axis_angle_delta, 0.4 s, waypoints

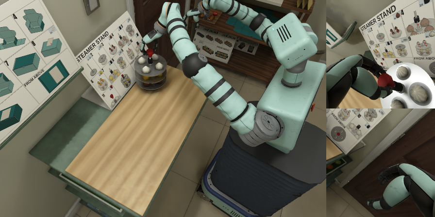R 644 -230 1026, 0 0 -100, 99 13 0, 43, tips 13 12 104, 20 67 105, 5 68 106. L 665 101 1070, 0 -2 -100, -50 -87 2, 27, tips 13 -19 104, 20 -58 105, 5 -59 105. Base. Camera 126 767 1795, 33 -49 -81, -81 -58 1

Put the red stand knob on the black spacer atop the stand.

right position: 0.0 0.0 0.0; rotation: -1.00 -0.01 -0.04 0.1; gripper: 4.3; thumb: 0.0 0.0 0.0; index: 0.0 0.0 0.0; middle: 0.0 -0.1 0.0
left position: 0.0 0.1 -1.0; rotation: -0.46 0.89 0.06 0.2; gripper: 1.2; thumb: 0.1 -1.2 -0.3; index: -0.1 0.7 -0.1; middle: 0.0 0.3 -0.1
base: 0.0 0.0 0.0
